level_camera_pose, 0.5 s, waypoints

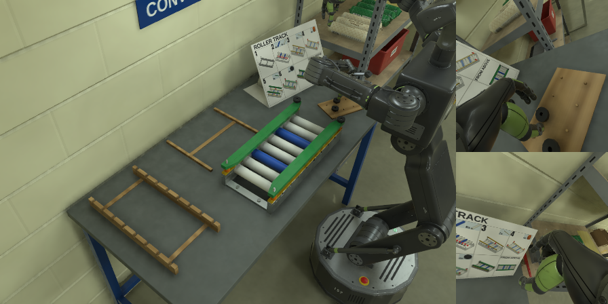R 440 803 1671, 0 100 0, -19 0 98, 34, tips 15 13 124, 15 81 126, 6 44 74, -10 40 66, -21 39 60. L 521 1091 1517, 0 100 0, -16 0 -99, 46, tips 15 -16 125, 24 -77 125, 6 -78 125, -10 -40 66, -21 -39 59. Base. Camera 1156, 0 70 72, 100 0 0
R610701668500600500481500598034t500500500i500500500m500500500r500500500l500500500 L630773629500600500484500401046t500500500i500500500m500500500r500500500l500500500 B500500500

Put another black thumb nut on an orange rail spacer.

Rm500500499r500500499 L630782630500600500484500401045t500499500m500501500
